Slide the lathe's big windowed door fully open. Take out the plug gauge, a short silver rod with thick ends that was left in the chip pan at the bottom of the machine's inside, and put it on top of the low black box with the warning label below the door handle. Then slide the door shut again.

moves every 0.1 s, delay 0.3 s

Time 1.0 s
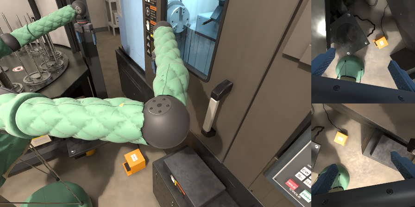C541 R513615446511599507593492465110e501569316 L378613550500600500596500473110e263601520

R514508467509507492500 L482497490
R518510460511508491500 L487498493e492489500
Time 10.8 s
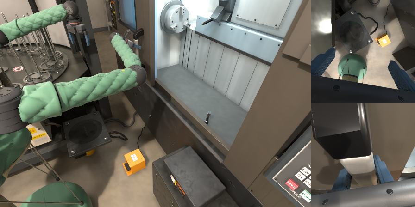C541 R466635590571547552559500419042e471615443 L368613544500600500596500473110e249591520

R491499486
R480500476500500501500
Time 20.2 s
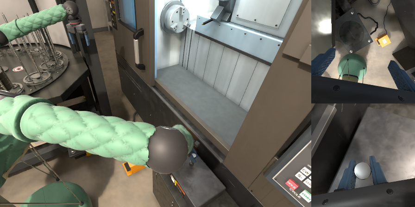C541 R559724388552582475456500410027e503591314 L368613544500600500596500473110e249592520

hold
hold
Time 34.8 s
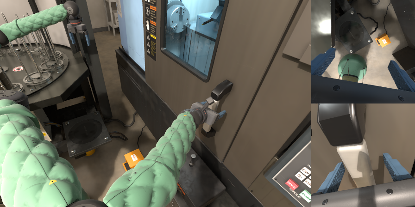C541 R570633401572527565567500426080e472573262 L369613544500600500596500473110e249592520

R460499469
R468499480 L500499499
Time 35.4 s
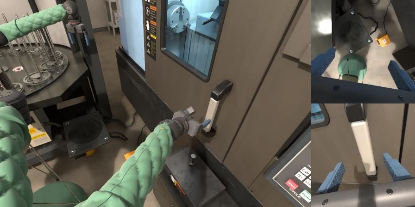C541 R548633386572526565567500426080e454572246 L368612544500600500596500473110e249592520

hold
R498497499
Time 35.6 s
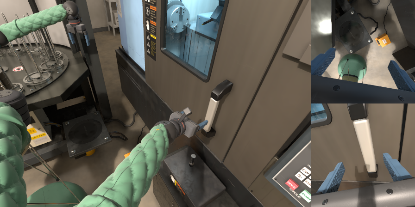C541 R546633385572527565567500426080e452572245 L368613544500600500596500473110e249592520

L498499499
R498497499
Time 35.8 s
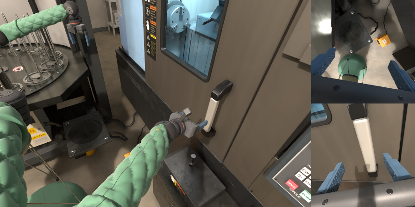C541 R546633385572527565567500426080e452572244 L369613545500600500596500473110e249592520

R498497499
hold
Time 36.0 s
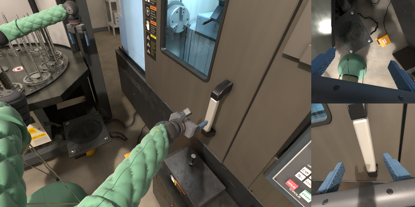C541 R546633385571527565567500426080e452572244 L369613544500600500596500473110e249592520

hold
hold
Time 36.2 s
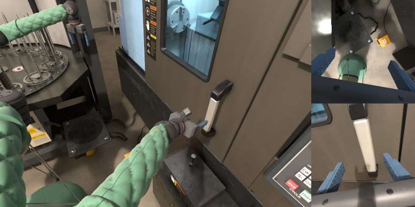C541 R546632385571527565567500426080e452572244 L368613544500600500596500473110e249592520

hold
hold
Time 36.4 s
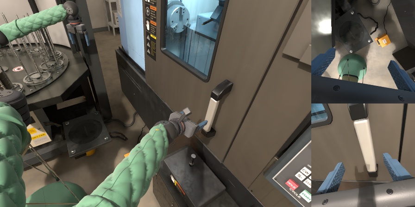C541 R546632385571527565567500426080e452572244 L369613544500600500596500473110e249592520

hold
hold
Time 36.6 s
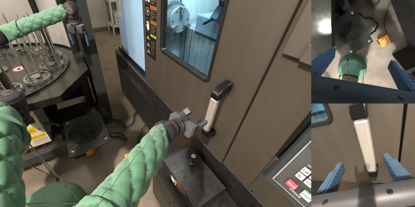C541 R546632385571527565567500426080e452572244 L369613544500600500596500473110e249592520

hold
hold
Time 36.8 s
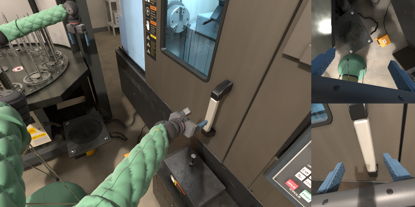C541 R546632385571527565567500426080e452572244 L368613544500600500596500473110e249592520

hold
hold
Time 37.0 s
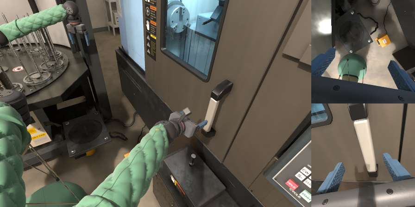C541 R546632385571527565567500426080e452572244 L368613544500600500596500473110e249592520

done
